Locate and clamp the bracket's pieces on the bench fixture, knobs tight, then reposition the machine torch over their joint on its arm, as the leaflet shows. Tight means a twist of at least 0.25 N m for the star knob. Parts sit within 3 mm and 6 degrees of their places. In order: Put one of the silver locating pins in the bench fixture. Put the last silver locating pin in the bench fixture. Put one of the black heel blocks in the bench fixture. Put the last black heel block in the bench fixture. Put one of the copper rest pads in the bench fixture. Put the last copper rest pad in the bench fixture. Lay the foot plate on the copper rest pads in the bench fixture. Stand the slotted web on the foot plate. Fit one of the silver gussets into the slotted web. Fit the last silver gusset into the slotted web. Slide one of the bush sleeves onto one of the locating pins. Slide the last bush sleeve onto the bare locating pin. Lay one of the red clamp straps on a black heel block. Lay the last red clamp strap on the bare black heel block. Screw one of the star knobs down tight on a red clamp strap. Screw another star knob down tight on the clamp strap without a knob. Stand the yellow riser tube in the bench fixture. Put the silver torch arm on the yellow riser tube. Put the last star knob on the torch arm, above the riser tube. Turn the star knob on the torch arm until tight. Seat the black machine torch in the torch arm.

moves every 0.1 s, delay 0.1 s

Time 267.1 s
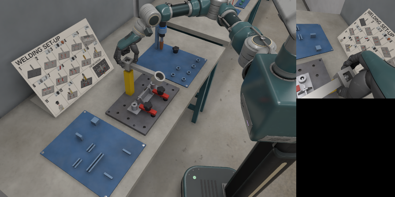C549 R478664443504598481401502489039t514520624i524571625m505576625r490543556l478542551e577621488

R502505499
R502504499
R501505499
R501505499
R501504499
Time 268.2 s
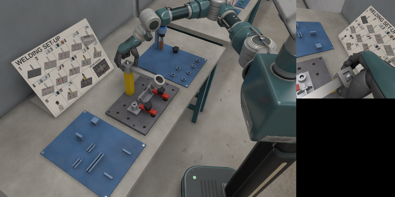C549 R478669443503598481401501489039t514519624i524571625m505576625r490543556l478542551e577622488

Rt500498500i500501500m500502500
Rt500498500i499502500m500502500
Rt500498500i499503500m500503500
Rt500492500i499510500m501508500r500498504l500499503
Rt500488500i499517500m501513500r500499503
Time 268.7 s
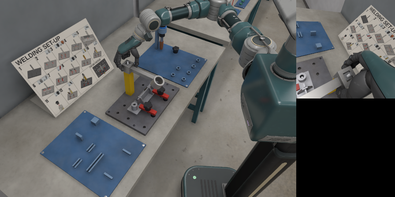C549 R478669443504598481401502489047t514516624i524575626m505580626r490543556l478542551e577622488

Rt501491500i500513500m501509500r500498507l501498506
Ri500506500m501503500r500500504
Ri500499500m501498500r500500504l500500503
Rr500500502l500500502
R502493499r500500502l500500502
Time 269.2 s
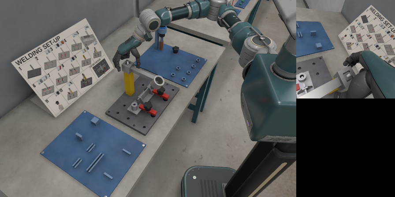C549 R478669443504598481401502489068t515505624i523588626m506588626r490542563l478540557e577622488

R503484499t500501500
R506473501r500499501
R510465504r500499501
R520464512
R532472521
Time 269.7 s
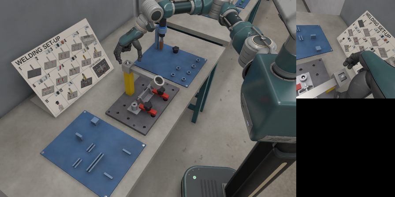C549 R481658445504598481401502489067t515506624i523588626m507588626r490540565l478540559e579621488

R541484528r500500501
R542495532
R541504534501498500500
R539511535501496501500
R539516537502492503500
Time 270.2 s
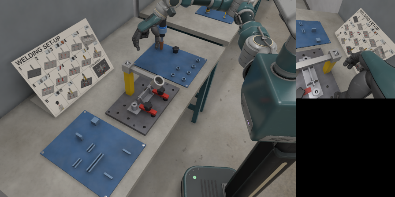C549 R501653461503598482401501487067t515506624i523588626m507588626r490540566l478540559e601620489

R537518539504489504500
R535519539505487505500
R532522537505485504500
R530524537506485504500
R530526538506486504500
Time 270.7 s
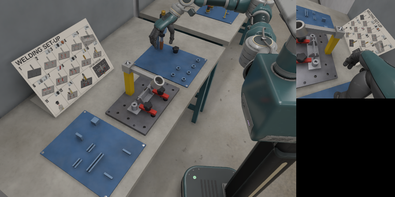C549 R520664481499599489406495466067t515506624i523588626m507588626r490540566l478540559e621620485

R530528540506486504500
R528528543506485504500
R525529544506485504500e499522499
R521532542507485504500e491522503
R518533541507486503500
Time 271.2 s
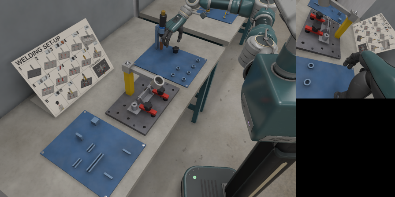C549 R534679504493600498418493443067t515506624i523588626m507588626r490540566l478540559e626625483

R518534541507486502500
R518534541507486502500
R517535539507486502500
R513532531507488502500
R508526521506491501500
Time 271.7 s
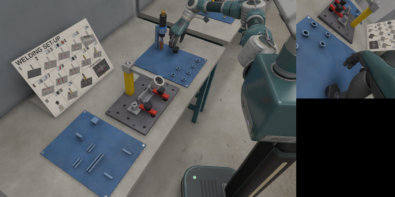C549 R543697526488599506435497424067t515506624i523588626m507588626r490540566l478540559e616628486

R503516511504494501500
R501506504
hold
hold
hold
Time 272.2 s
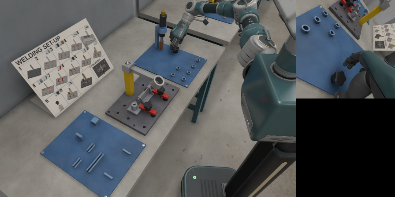C549 R544703531486599510441500419067t515506624i523588626m507588626r490540566l478540559e609627488

hold
hold
R501499497
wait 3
R499507497t500505500i500497500m500495500
R498514497
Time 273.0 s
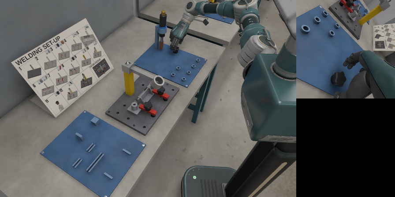C549 R544703530486599510441500419067t515506624i523587626m507588626r490540566l478540559e609627488

R498510497t500505500i500497500m500495500
R500503498t500504500i500496500m500496500
Ri500496500
Rt500501500i500501500m500499500
Rt500506500i500498500m500496499r500500499
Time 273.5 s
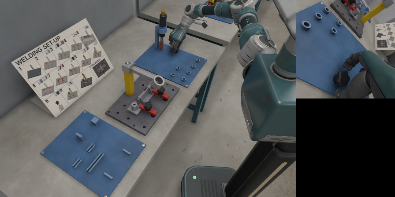C549 R543708530486599510441500419054t515513624i523582626m507581626r490540566l478540559e606627488

Rt500504500i500496500m500494500r500499500
Rt500504500i500496500r500499500
Rt499504500i500495500m500495500r500500501
Ri500495500m500494500r500501500
Rt500504500i500494500m500494500
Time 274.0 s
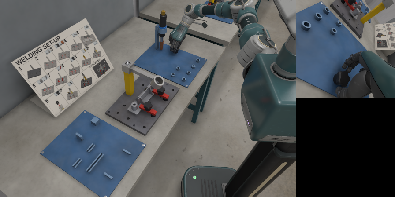C549 R543708530486599510441500419044t515518624i523578626m507574626r490540566l478540559e606627488

Rt500504500i500494500m500495500
Rt500499500i500494500m500499500
Ri500494500
Ri500493500
Rt500505499i500497499m500497499
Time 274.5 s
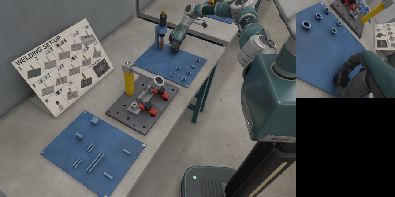C549 R543708530486599510441500419036t515519625i523569626m507570626r490541566l478540559e606627488

Rt501513498i500496498m500494498r500500498l501500499
Rt502520496i499494498m499492497r500500497l501500497
Rt502520496i499492498m499492497
Ri499491498m499491497r500500497
Rt501514497i499492498m500493498r500500497l500500498
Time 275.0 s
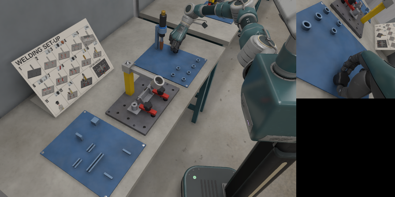C549 R543708530486599510441500419032t515521624i524568625m506569625r490540564l479540557e606627488

Rl500500498
Rr500500497l500501498
Rl500501498
Rr500501497l500501498
R500496497
R498487495500497500500r500501498l500501498
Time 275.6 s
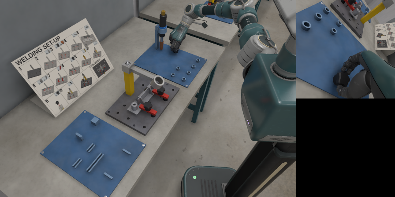C549 R543708530486599510441500419033t515521624i524568625m506569625r490541559l479541553e606627488

R495477492500494500500
R488468481500489499500
R481463469500485499500r499501499
R475461461500482499500t501515497m500492497
R473462459499481499500t502518496i499491498m500491497
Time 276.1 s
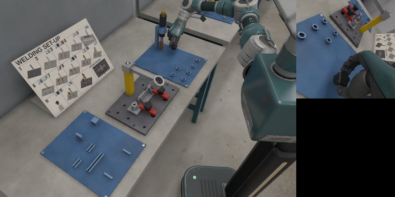C549 R538696523485599508453500411032t515521624i524568625m506569625r490542557l478542551e609627488

R471465459499480499500t502520496i499490498m500490497r500501499
R470468459499480499500t502521495
R471470460499481499500t501514497i499493498m500493498
R472470460500481500500
R472470459500481501500
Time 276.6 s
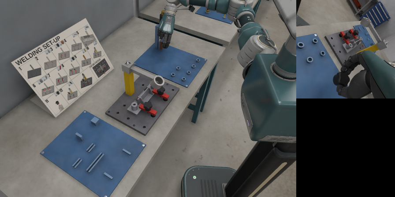C549 R523678503485599502487500401032t515521624i524568626m507569625r490543556l478542551e601624489

R471470458499481501500
R471470458499481500500
R471469459500481501500e462483496
R471470459500482501500e463479494
R470471460500483501500e459481492
